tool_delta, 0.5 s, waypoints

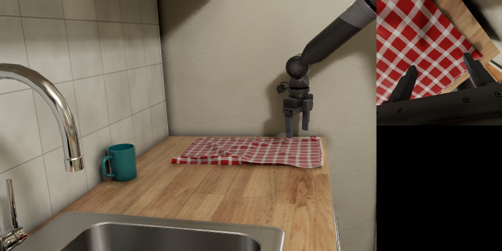R 353 320 1281, -1 99 11, 75 -7 66, 85. Camera 369, -2 21 98, 100 7 0

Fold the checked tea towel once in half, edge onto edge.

R508503488493509542472
